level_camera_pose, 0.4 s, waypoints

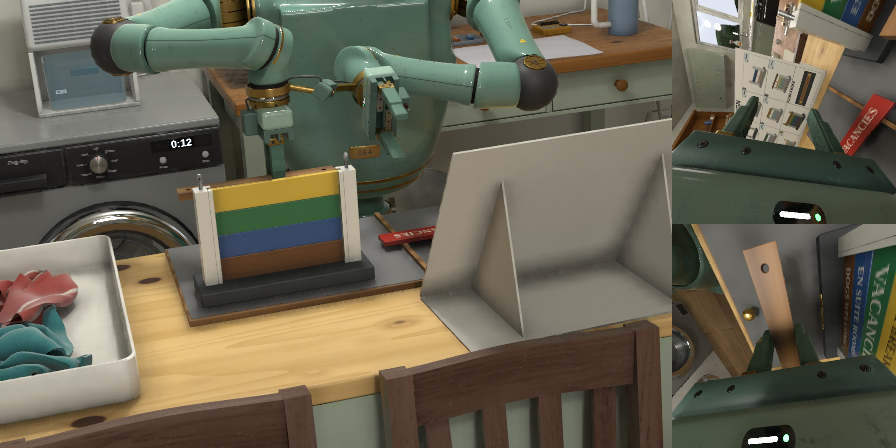R -132 547 1683, 0 100 0, 26 0 -97, 29. L 64 493 1692, 24 31 -92, -8 95 30, 69. Camera 1550, -2 35 94, 100 7 0
R467637671500600500526500403029 L516623673524531408492595530069

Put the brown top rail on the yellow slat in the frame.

R472615658500600500526500403001
